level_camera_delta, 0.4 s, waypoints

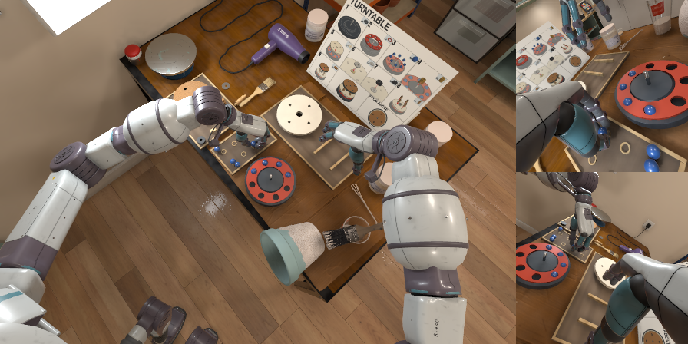R 239 792 345, 0 100 0, -61 0 80, 119, tips 21 -14 151, 30 130 153, 6 130 154. L -28 902 435, 0 100 0, -99 0 -13, 11, tips 22 -41 153, 34 -72 155, 9 -73 154. Base. Camera 1695, -1 94 34, 100 1 0

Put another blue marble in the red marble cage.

R500500499500501500500t501500500i500500500m500500500 L500465500500500500489t501495499i500502499m500501500 B500500500
